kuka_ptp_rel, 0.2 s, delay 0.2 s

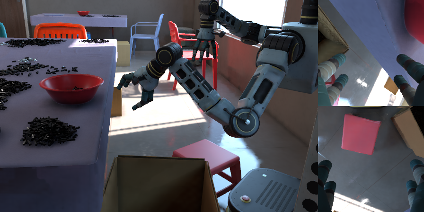R joints 86 2 -63 78 79 -115 -18, 457 38 833, 0 0 -100, 0 100 0, 112, tips 19 -66 131, 19 66 131, -19 66 131, -19 -66 131. L joints 2 37 38 114 -135 91 -8, 468 519 760, 67 9 -74, 74 7 67, 74, tips 19 45 131, 19 -45 132, -19 -45 132, -19 45 131. Torso joints 451. Camera -205 1221 1088, 57 -74 -35, -78 -62 3

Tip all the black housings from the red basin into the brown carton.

R: PTP_REL {A1 -0.06, A2 0.03, A3 -0.03, A4 0.09, A5 -0.02, A6 0.03, A7 0.04}
L: PTP_REL {A1 4.30, A2 2.47, A3 -2.26, A4 -2.90, A5 -2.74, A6 -0.49, A7 3.56}
L: GRIP(74.2)
